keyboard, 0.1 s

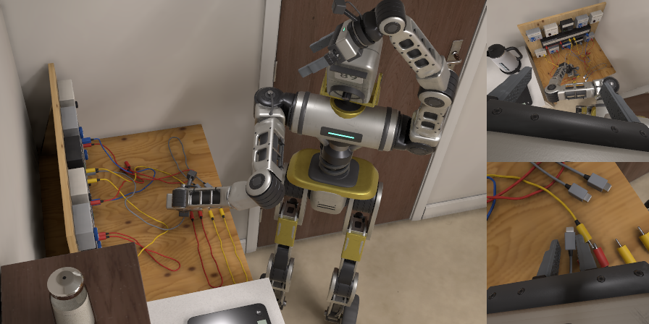R -109 1629 1393, 1 81 59, 100 0 -2, 26. L 196 911 1232, -73 67 14, 29 12 95, 110. Base. Camera 1646, 3 71 70, 100 -5 0

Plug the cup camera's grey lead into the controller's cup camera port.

R> w1
